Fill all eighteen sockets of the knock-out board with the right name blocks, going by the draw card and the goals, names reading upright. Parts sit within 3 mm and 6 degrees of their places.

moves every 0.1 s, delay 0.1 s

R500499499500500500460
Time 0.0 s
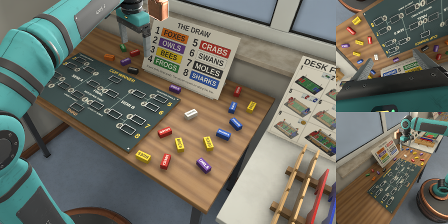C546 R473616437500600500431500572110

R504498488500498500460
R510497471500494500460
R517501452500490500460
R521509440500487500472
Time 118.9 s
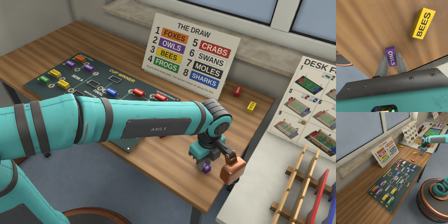C546 R531687368500600500581500559023

R491471505500499500500
R476474516500498500500
R459481527500497500500
R448487535500496500500
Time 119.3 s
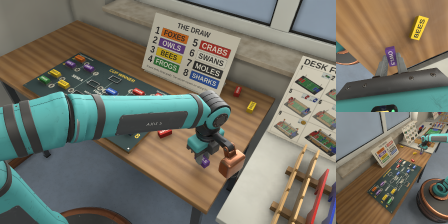C546 R528680370500600499580500560023

R441489539501496500500
R439491541501496501500
R438492542501496501500
R437493543501495501500
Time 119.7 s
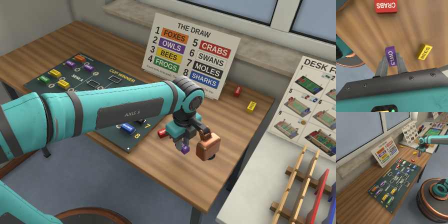C546 R510676382501600499577500563023

R437494543501495501500
R437495543501495501500
R437496543501496501500
R437496542500496501500
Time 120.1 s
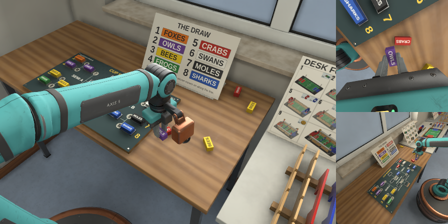C546 R491675395501600499574500567023

R437496542500495501500
R437497542500495501500
R437497543501495501500
R436497543501496501500
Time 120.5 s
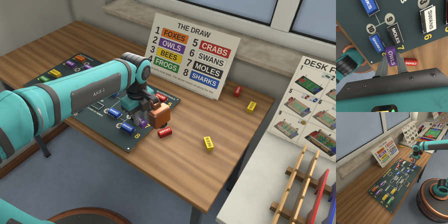C546 R473674408501600499571500570023

R436497543501496501500
R437497543501496501500
R437498543501495501500
R437498543500495501500
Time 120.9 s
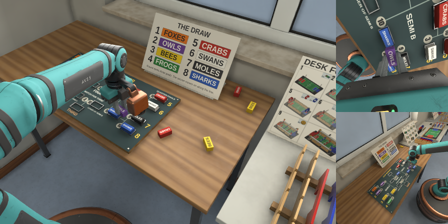C546 R453673421501600500568500573023

R437499542500495501500
R437499543500495501500
R437500542501495501500
R437501543501496501500
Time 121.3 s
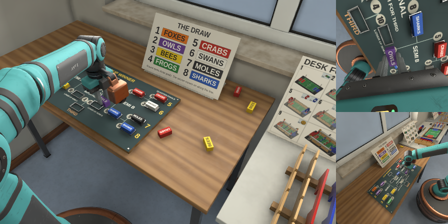C546 R434673434501600499564500577023

R437502542501496501500
R437503543500496501500
R441504540500496501500
R447504536500496501500
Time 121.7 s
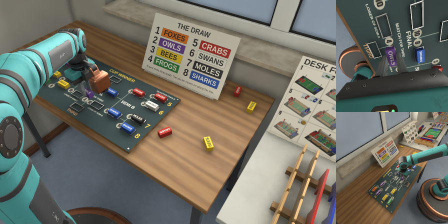C546 R415674447501600500560500580023

R459507527
R475513517501498501500
R488516508
R496515502
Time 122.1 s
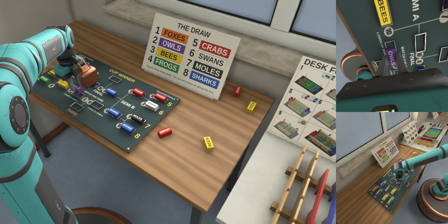C546 R403676456501600500558500581023

R499510499
hold
hold
hold
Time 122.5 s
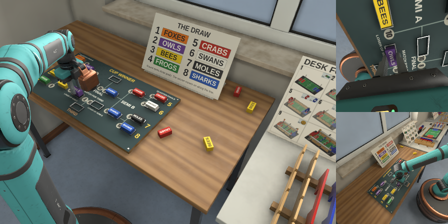C546 R403680456500600500558500582023

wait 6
R500505498
R500511498
R500511498
hold
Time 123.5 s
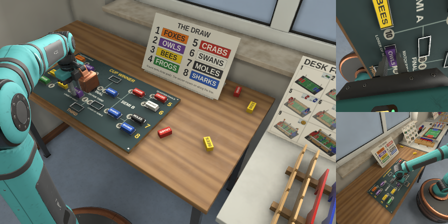C546 R403682456500600500558500582023

hold
hold
hold
R500500498500500500519
hold
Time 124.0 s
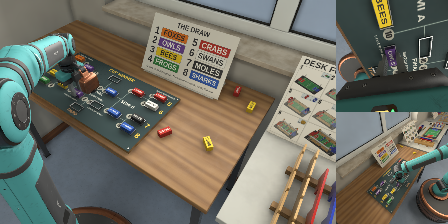C546 R403683456500600500558500582023

hold
hold
R500493499
R500482499
R509476495500497500500
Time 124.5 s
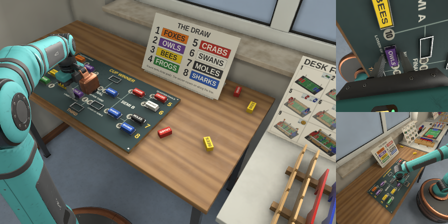C546 R403683456500600500558500582042

R524477486500492500500
R541482476500486500500
R554486469500482500500
R560490465500480500500
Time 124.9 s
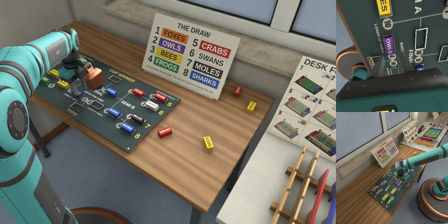C546 R410677452500600500550500586042

R563492464500479499500
R564493463500479499500
R565495463500479499500
R565496463500479499500
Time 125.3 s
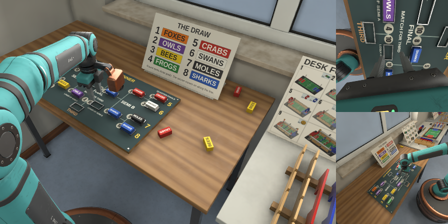C546 R429674441500600500530500595042

R566497462500479499500
R566497462500479499500
R566498462500478499500
R565498463500478499500
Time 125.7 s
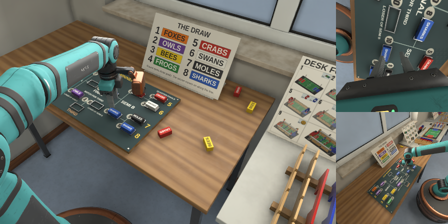C546 R449674431499600500508500600042

R565499463500478499500
R565500463500479499500
R566501462500479499500
R566502462500479499500
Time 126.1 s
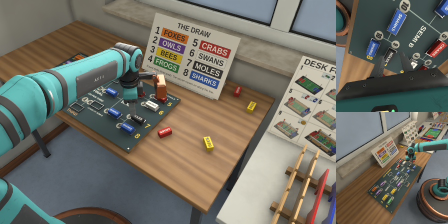C546 R469674420499600500485499599042

R566504463500479499500
R562505465500480499500
R555506469500482498500
R542508476499486498500
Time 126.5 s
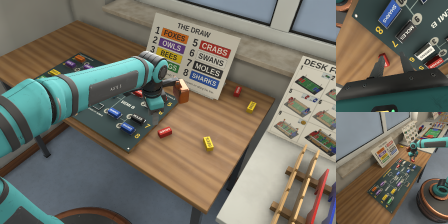C546 R489675409499600501464499593042

R526512484
R512512492
R504509497
R501504499500499500500
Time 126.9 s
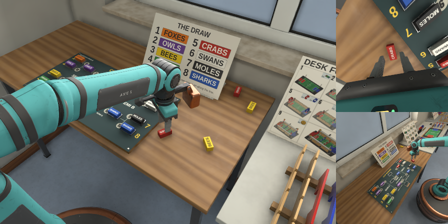C546 R497679404500600500455500589042

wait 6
R499499500
hold
hold
R499509499
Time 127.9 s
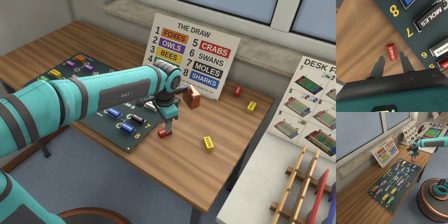C546 R497679405500600500455500589042

R500518499
R500522499
R500518500
R500511500
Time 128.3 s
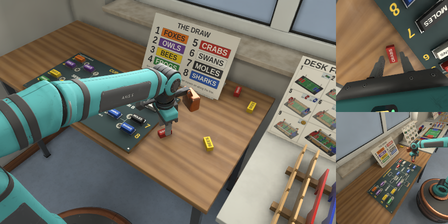C546 R497684405500600500455500589042

hold
hold
hold
hold
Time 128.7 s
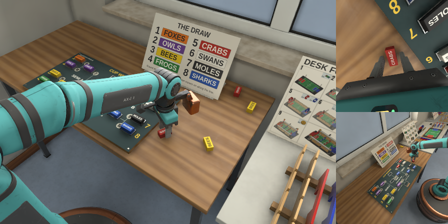C546 R497687405500600500455500589042

R499499499500499500460
R499499499500499500460
R499499499500500500462
hold
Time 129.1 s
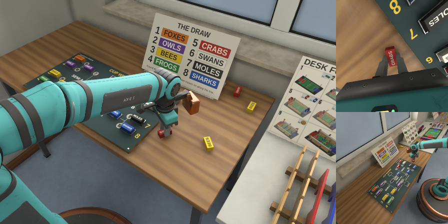C546 R497687405500600500454500589023

R500496500
R500485500
R497473501500497499500
R484470507500487500500
R468473514500474500500
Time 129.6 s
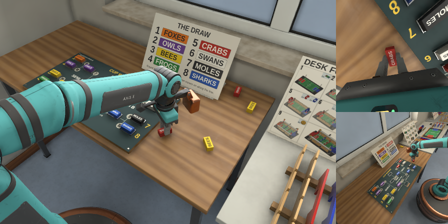C546 R497684405500600500454500589023

R453480522500462500500
R444485527500454500500
R439488529501451501500
R437490530501449501500
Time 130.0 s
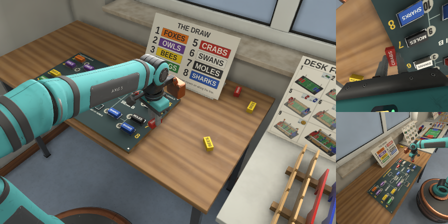C546 R486677410501600499428501569023

R437492530501449501500
R437493530500449501500
R437495530500449501500
R437495530500449501500
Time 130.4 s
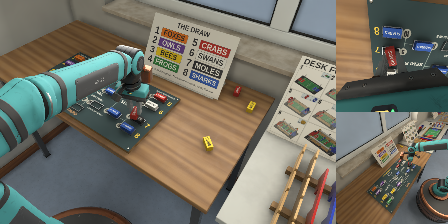C546 R467674419501600500403501522023

R437497530500449501500
R437498530500448501500
R437500530500448501500
R438502530500449502500
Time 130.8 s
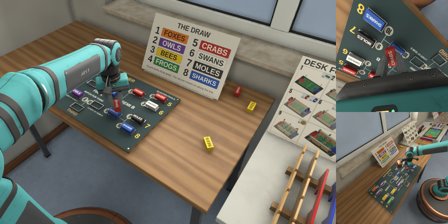C546 R448673429501600500405501469023

R443504527500454502500
R451506523500461501500
R467512515500474501500
R482516508500485501500
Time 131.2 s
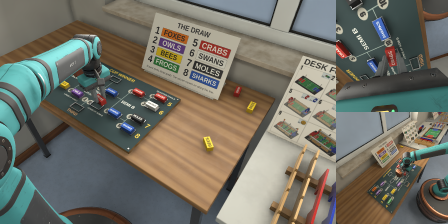C546 R430674437501600500432500426023

R493517503
R498513500
R499508499
R499503499501500500500
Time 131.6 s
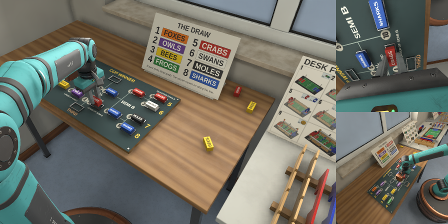C546 R426679440500600499442499418023

hold
R500499499
hold
hold
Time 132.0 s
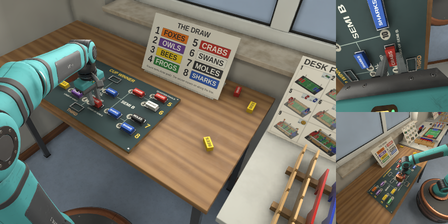C546 R426680440500600500442500418023

hold
hold
hold
R501498498
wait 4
R499501499
R499503499
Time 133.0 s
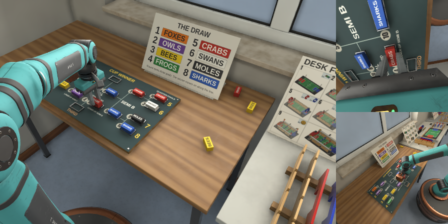C546 R426680439500600500442500418023

R499507499
R500510499
R500508499
hold
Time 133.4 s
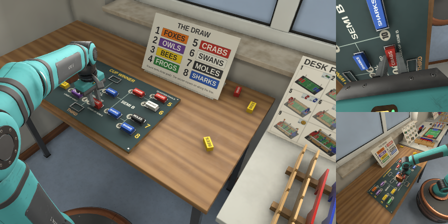C546 R426682439500600500442500418023

hold
hold
R499501499500500500519
hold
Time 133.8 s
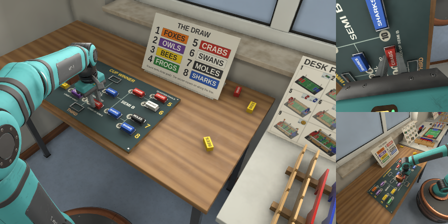C546 R426683439500600500442500418023

hold
hold
R500492499
R500482499
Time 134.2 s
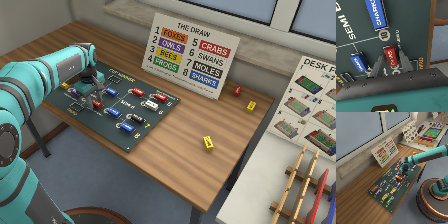C546 R426684440500600500442500418042

R510476495500502500500
R526478487500505500500
R544483479500509500500
R557488474500511500500
